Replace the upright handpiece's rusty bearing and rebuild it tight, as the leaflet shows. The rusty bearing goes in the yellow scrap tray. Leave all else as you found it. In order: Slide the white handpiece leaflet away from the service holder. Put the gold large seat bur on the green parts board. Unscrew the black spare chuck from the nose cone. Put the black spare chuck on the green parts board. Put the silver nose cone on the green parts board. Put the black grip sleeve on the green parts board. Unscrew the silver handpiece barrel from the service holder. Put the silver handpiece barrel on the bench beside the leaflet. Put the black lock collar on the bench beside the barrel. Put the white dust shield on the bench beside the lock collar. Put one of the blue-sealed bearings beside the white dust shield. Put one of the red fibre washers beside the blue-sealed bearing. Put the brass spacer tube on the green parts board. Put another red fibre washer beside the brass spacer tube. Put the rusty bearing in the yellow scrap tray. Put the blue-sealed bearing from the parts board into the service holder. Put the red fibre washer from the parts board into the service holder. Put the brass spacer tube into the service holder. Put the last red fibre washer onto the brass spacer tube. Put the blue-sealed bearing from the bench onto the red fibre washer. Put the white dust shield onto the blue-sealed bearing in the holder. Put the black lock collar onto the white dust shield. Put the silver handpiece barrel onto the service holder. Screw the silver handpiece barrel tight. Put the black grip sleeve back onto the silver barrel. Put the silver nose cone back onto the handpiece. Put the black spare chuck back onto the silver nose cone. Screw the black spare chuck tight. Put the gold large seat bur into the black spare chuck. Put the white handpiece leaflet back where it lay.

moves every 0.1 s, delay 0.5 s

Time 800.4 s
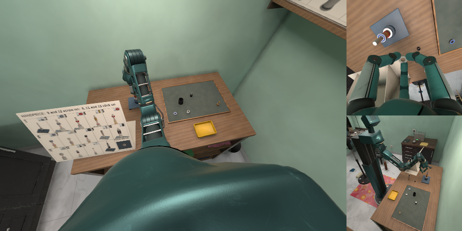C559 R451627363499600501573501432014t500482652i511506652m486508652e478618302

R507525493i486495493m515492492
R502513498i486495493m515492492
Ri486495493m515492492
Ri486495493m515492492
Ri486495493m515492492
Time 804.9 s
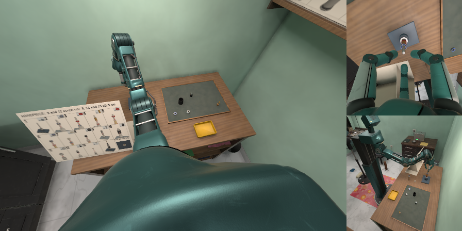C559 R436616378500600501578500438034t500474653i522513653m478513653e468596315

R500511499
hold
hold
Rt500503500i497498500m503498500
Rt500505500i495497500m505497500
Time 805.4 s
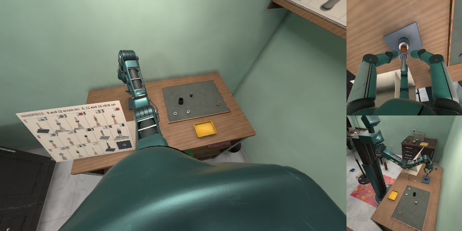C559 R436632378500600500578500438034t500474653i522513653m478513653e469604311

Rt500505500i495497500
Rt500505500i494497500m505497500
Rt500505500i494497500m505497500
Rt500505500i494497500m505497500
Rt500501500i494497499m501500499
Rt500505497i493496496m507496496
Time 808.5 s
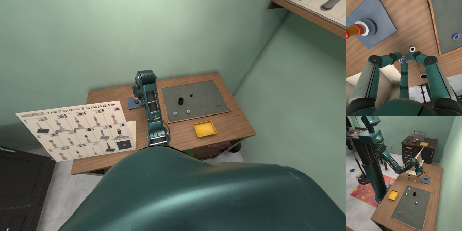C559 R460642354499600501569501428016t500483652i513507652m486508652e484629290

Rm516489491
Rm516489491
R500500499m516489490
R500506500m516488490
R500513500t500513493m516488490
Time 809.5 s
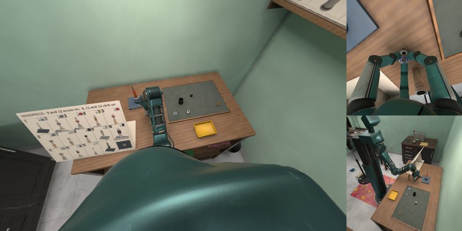C559 R464655350500600500568500426016t500483652i513507652m486508652e486634282

Rt500498500i501501500m499501500
Rt500498500i502501500m498501500
Rt500494500i506503500m495503500
Rt500494500i507504500m494504500
hold
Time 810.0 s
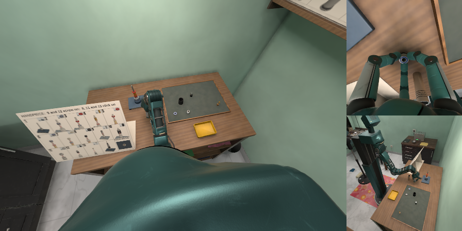C559 R464659350500600500568500426020t500481652i515509653m484509653e487635280

hold
hold
hold
R500489500
R498477501m501500500
R493463506500499500500
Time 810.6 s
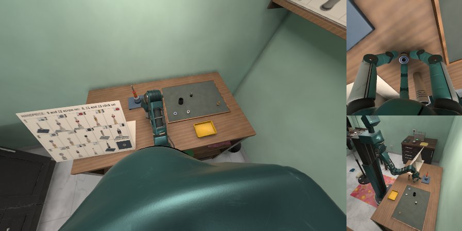C559 R464659350500600500568500426034t500474652i522513653m478513653e487635280

R487457512500498500500t500501500
R482452517500497500500
R479452519500496500500
R478451520500496500500
R478453521500496500500
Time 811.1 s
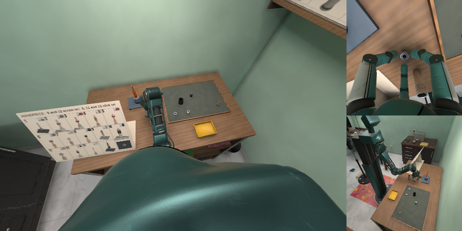C559 R463651351500600500568500427035t500474652i522513653m478513653e485632285

R477455523500496500500
R474460525500496501500
R470472528500496501500
R469486530500495500500
R474496524501496500500
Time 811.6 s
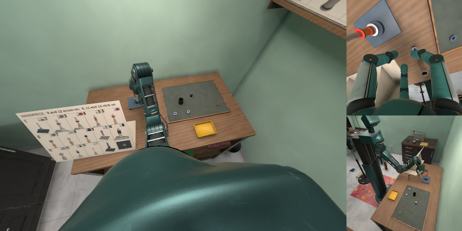C559 R452626361500600500572500431034t500475652i522513653m478513653e477616304

R482500517501497500500
R491501508
hold
hold
hold
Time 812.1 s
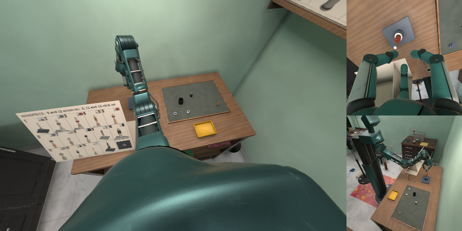C559 R438614375500600499577499437034t500475652i522513653m478513653e469597315

R501508499
R501517500501500501500
R501528499
R501533499
R501534499
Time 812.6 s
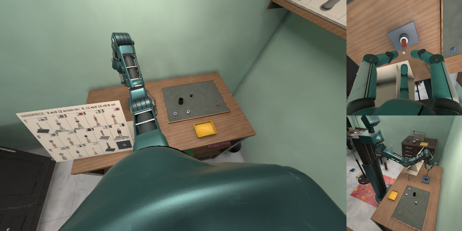C559 R436614378500600500578500438034t500475652i522513653m478513653e468595316

R500530499
R500523499
R500515498
R501507499
hold
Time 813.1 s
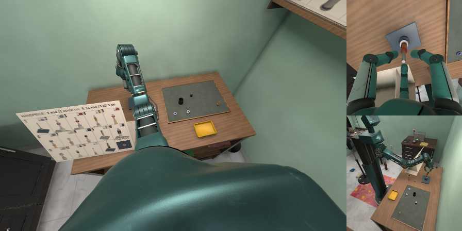C559 R436628378499600500578501438034t500475652i522513653m478513653e469603312

hold
Rt500503500i497498500m503498500
Rt500505500i495497500m505497500
Rt500505500i495497500m505497500
Rt500505500i495497499m505497499
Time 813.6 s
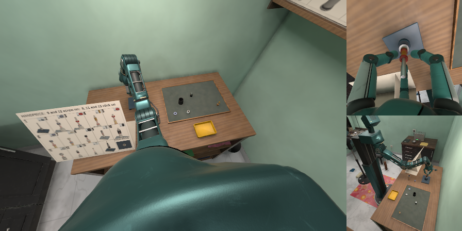C559 R436635378499600501578501438034t500475652i522513653m478513653e470606310

Rt500505500i495497499m505497499
Rt500505500i495497500m505497500
Rt500499500i496498500m501500500
Rt500499499i498499500
Rt500506497i495497497m507496496
Rt500511496i491495495m512493494
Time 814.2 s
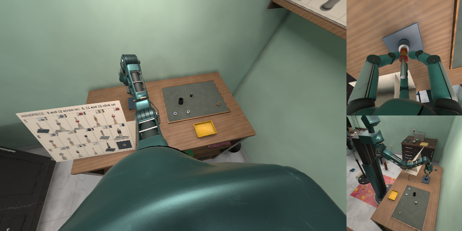C559 R436635378499600501578501438021t500482653i516509653m484509653e470606310

Rm512493494
R500498499
R500490499
R500481498i492495495
R500473499
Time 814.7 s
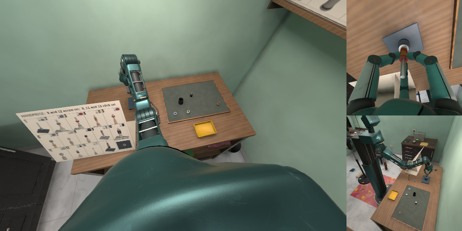C559 R436635378499600501578501438017t500483652i513507652m485509653e470606310

R500469499
R501468499
R501469498
R505474494t500509496m512492494
R510480489500502500500i493496496m511493494
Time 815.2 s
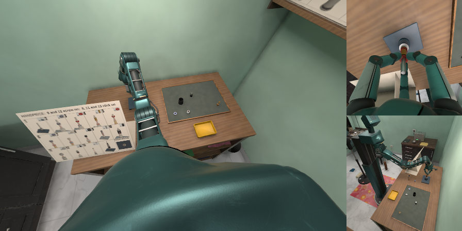C559 R436630378499600501578501438015t500484653i512507652m485509653e469603311

R518492482500503500500
R524504476499504499500
R527520473499504499500t500510496i491495496m512492494
R528531472499504500500t500511495i490494495m513491493
R527539472499504500500t500512494i489493494m515490492
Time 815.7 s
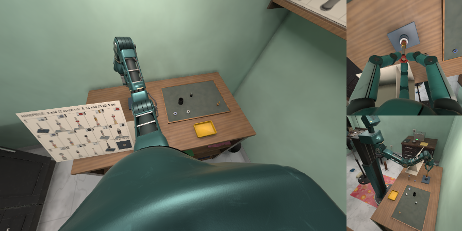C559 R437615377499600501578501438015t500484653i512507651m485509653e469598315

R526541473500504500500m515490492
R526542474500504500500t500509496i493496496m510492494
R526541474499504500500m510492494
R523540477499504499500m511492494
R519538480500503499500m511492494
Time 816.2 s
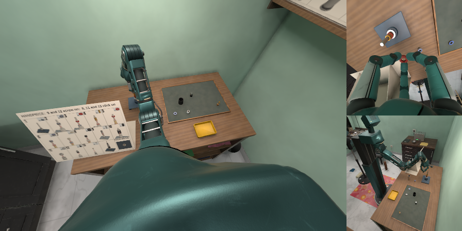C559 R449623365499600501574501432015t500484653i512507651m485509653e476614305

R512530487500502500500m510492494
R506522494i493496497m510492494
R502512498m510492494
Rm510492494
Rm510492494
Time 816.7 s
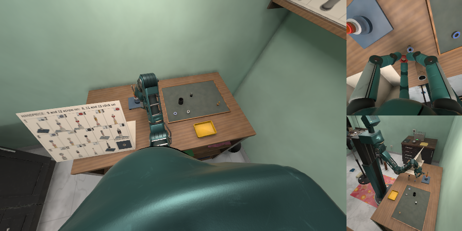C559 R461644352500600500569501427015t500484653i512507651m485509653e485630288

Rm510492494
R500501499m510492494
R501507500m510492494
R501513500m510492494
R501514500m510492494
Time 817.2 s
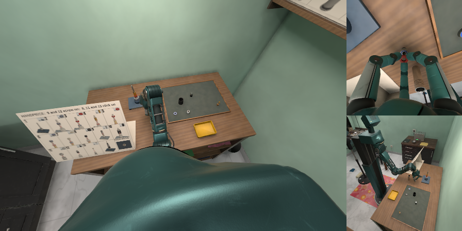C559 R464652350499600500568501427015t500484653i513507652m485509653e486633284

R501511499t500507497i494497497m508494496
R501506499t500502499i498499499m503498499
Rt500499500i501500500m499500500
Rt500499500i501501500
Rt500498500i502501500m499501500
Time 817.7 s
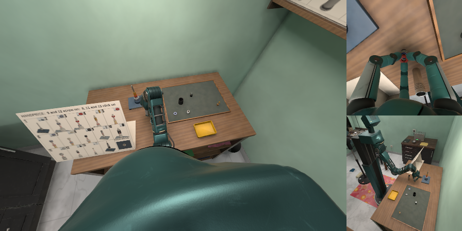C559 R464656350499600500568500427015t500484653i513507652m485509652e486634282

Rt500498500i502501500m498501500
Rt500495500i505503500m495503500
Rt500494499i507504500
hold
Rt500498500
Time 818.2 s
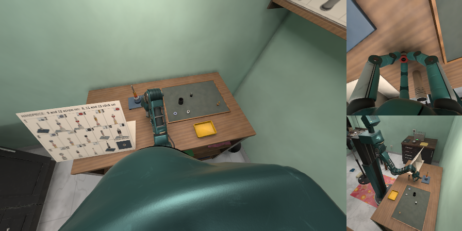C559 R464657350499600500568501427020t500481653i514508652m484510653e487634281

hold
hold
R499490500
R498478501t500502500i498499500m502499499
R492465507500499500500t500504499i497498499m505497498
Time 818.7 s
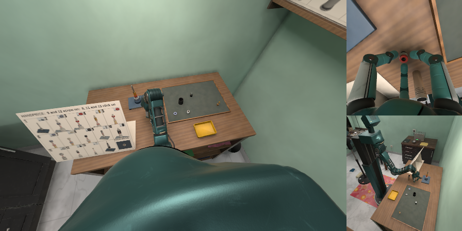C559 R464657350499600500568501427033t500475652i521512652m479512653e487635281

R487458513500498500500t500502500i499499501m501499500
R481454517500497500500i499500500
R479454519500496500500
R478453520500496500500
R478453521500497500500
R476456522500497500500
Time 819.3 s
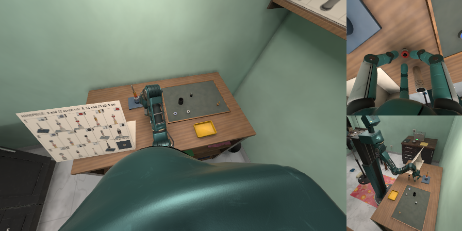C559 R462647352499600500568501427028t500478652i520511652m481511652e484629290

R474462525500496500500
R470475528500495500500
R469487529501495500500
R475497524501496500500
R483500516501497500500
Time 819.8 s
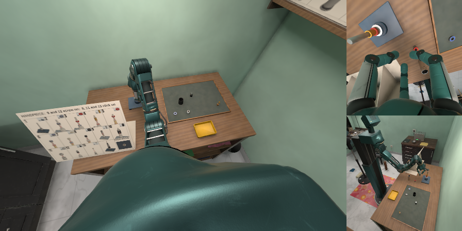C559 R451623363500600500573500431029t500477653i520511652m480511653e475611308

R492501507
hold
hold
R501501499501500501500
hold
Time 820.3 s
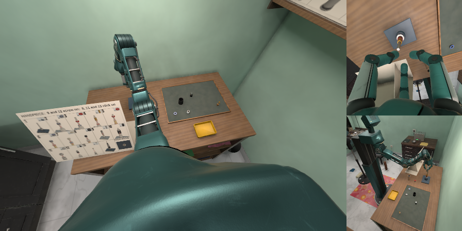C559 R438614377501600499578499437029t500477653i520511652m480511653e468595315

hold
R500509499
R500519499
R500533499
R500540499
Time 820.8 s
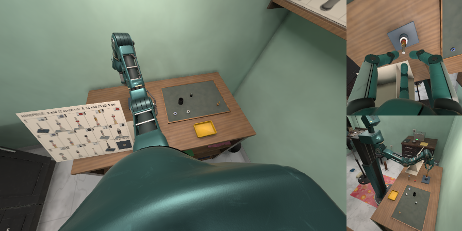C559 R436615378500600500578500438029t500477653i520511652m480511653e468595315

R501542498
R501537499
R501528499
R500518499
R500509499
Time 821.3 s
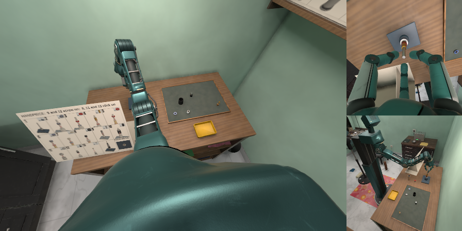C559 R436624378500600500578500438029t500477653i520511652m480511653e469602312

hold
hold
Rt500503500i498499501m503498500
Rt500505500i497498501m505497500
Rt500505500i496498500
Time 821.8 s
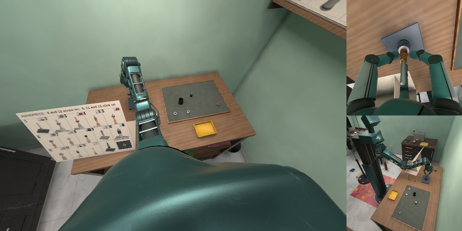C559 R436639378500600500578500438029t500477653i520511652m480511653e470607309

Rt500505500i495497500m505497500
Rt500505500i495497500m505497500
Rt500505500i495497500m505497500
Rt500500499i495497499m501499499
R501500499
Rt500506498i494497497m508495496
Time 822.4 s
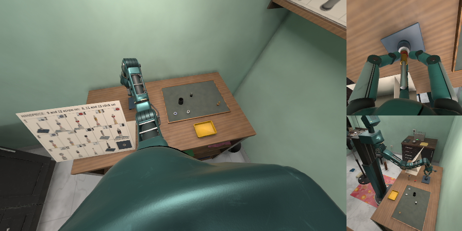C559 R436639378500600500578500438020t500483653i516510653m485509653e470607309

Rt500510496i491495495m512493494
Rt500510496i491495495m512493494
Ri491495495m512493494
hold
hold
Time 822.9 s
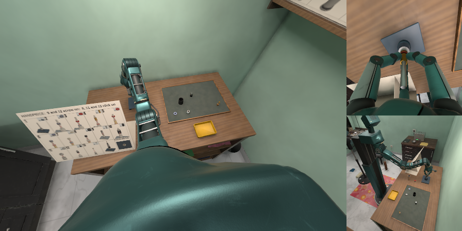C559 R436639378500600500578500438013t500484652i512507653m486508653e470608309

R500489499
R500479499
R500470499
R501469499
R501467499
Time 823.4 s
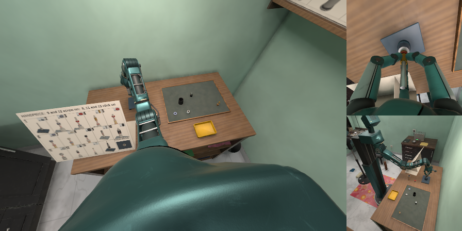C559 R436639378500600500578500438011t500486652i511506652m488507653e470608309

R501467499
R501467499
R503469499m511492494
R511477501m511492494
R520487503m511492494
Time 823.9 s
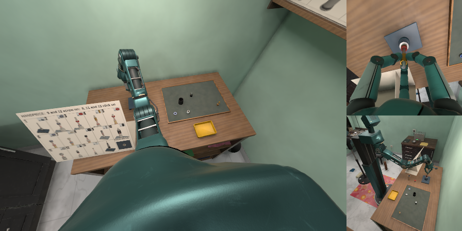C559 R436626378500600501578501438011t500486652i511506652m488507653e469602312

R532500506m511492494
R541511508m511492494
R546523509m511492494
R546530509m511492494
R545534509m511491494
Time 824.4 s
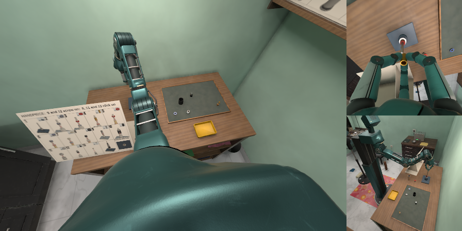C559 R440613379500600501578501438011t500486652i511506652m488507653e470595317

R544534509m511491494
R545533509500501500500m511491494
R546534508m511491494
R545534508m511491493
R544534508m511491493
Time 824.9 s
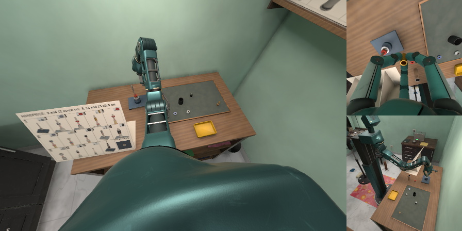C559 R462624384500600500578500438011t500486652i511506652m488507653e484601316

R540532508t500510496i491494494m511491493
R534531507t500511495i489493493m512490492
R521526504t500512495i488493493m514489491
R509520501t500512494i488492493m514488491
R502511499m514488491
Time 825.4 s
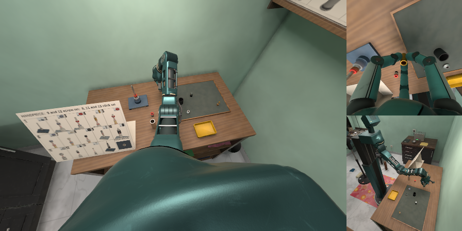C559 R485642388499600500578500437011t500486653i511506652m488507653e496605314

Rt500509496i492495496m510491494
Rm510491494
Rm510491494
R500501499m511491493
R501503499499500502500m511490493
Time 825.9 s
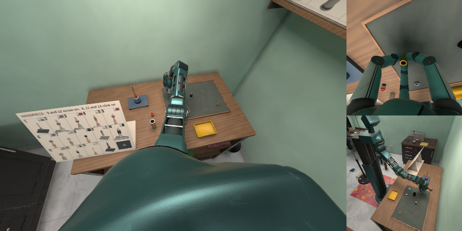C559 R494654391499600500578500437010t500486653i511506652m488507653e501605314

R501505499498500503500i492495495m510490493
R501507500499500503500m510490493
R501508500499500502500t500507497i494496497m508493495
R501505499t500502499i498499499m503497499
Rt500499500i501500500m499500500
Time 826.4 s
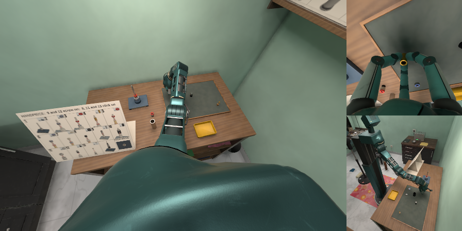C559 R494655391499600500578501437011t500486653i511506652m488507653e502605314

Rt500499500i501501500
Rt500498500i502501500m499501500
Rt500498500i502501500m498501500
Rt500495499i505503500m495503499
Rt500494499i506504500m494504499
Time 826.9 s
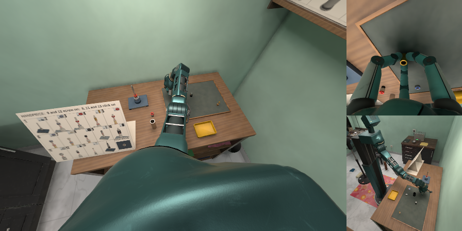C559 R495658391496600498578502437013t500485653i512507653m487508654e503603315

hold
Rm498501500
hold
hold
R499489498
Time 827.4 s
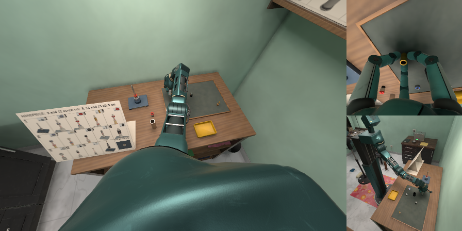C559 R495658391496600498578502437024t500479652i517510652m482510653e503603315

R497477498t500498500i502501500m498501500
R488465496
R476459493t500498500i502501500
R464459490501500499500
R458462489
R455465488500500499500
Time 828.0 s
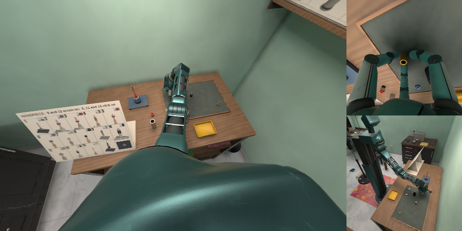C559 R494655391496600498578502437029t500477652i520511653m480511653e503603315

R455464489500500499500
R455465489
R455465489500499499500
R453467488
R451471487500500499500
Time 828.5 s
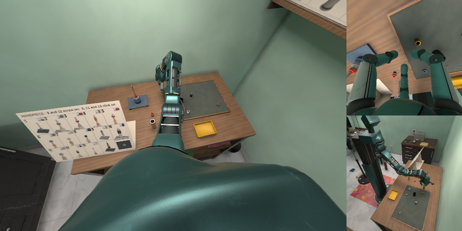C559 R479635387497600499578502437034t500475652i522513653m478512653e493603316

R450481487500500499500
R453491488501500499500
R463498490
R475501493
R488501497
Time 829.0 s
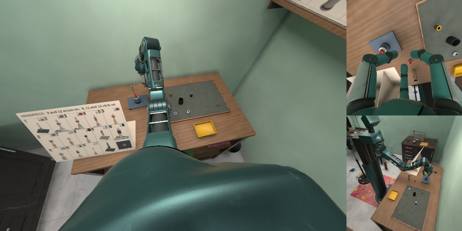C559 R455618382498600499578501438034t500475652i522513653m478512653e478597317

hold
hold
hold
R500500498
R500502498
